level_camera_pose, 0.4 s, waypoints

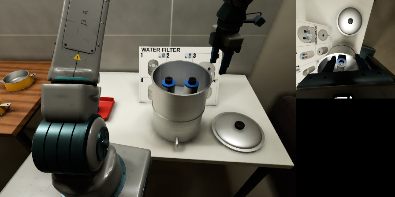R 229 333 521, -1 100 0, 15 0 -99, 62. Base. Camera 679, -2 68 73, 100 4 0
R557583380499600500515500401062 B500500500

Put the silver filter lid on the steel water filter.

R575583377499600500545500411062
